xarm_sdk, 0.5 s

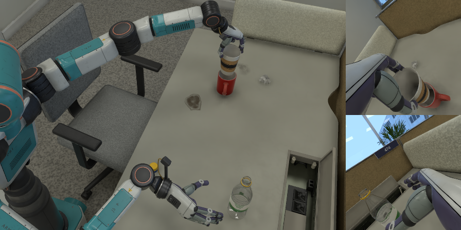R 741 33 162, 76 55 -34, 59 -81 0, 93, tips 15 -10 122, 21 103 119, 4 105 123, -13 105 119, -28 102 98. L 657 665 218, 1 -1 -100, -74 -67 0, 73, tips 15 -4 122, 23 -92 122, 7 -91 123, -8 -29 65, -17 -31 57. Camera 772 -474 1106, -20 63 -75, 95 31 1
right.set_servo_cartesian([741.1, 33.3, 161.6, -179.8, -69.9, 35.8])
right.set_gripper_position(850)
right.move_thumb(14.7, -10.2, 121.9)
right.move_index(21.0, 103.3, 119.1)
right.move_middle(4.2, 105.1, 122.8)
right.move_ring(-12.7, 105.5, 119.3)
right.move_little(-28.2, 101.5, 98.4)
left.set_servo_cartesian([657.0, 664.9, 217.9, -179.9, -0.6, -48.2])
left.set_gripper_position(667)
left.move_thumb(15.1, -3.5, 122.1)
left.move_index(23.5, -92.0, 122.1)
left.move_middle(6.5, -91.3, 123.4)
left.move_ring(-7.7, -29.3, 65.1)
left.move_little(-16.7, -31.3, 57.2)

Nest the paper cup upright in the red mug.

right.set_servo_cartesian([741.2, 33.5, 161.5, -179.8, -69.9, 35.8])
right.move_thumb(14.8, -10.3, 121.8)
right.move_index(20.9, 103.2, 119.0)
right.move_middle(4.3, 104.7, 122.8)
right.move_ring(-12.6, 105.5, 119.2)
right.move_little(-28.3, 101.3, 98.1)
left.set_servo_cartesian([658.3, 665.4, 203.4, -179.7, -2.1, -48.2])
left.set_gripper_position(532)
left.move_thumb(16.2, -12.7, 122.1)
left.move_index(22.9, -86.4, 122.9)
left.move_middle(6.5, -88.2, 123.4)
left.move_ring(-7.9, -29.6, 63.7)
left.move_little(-16.7, -31.3, 59.2)
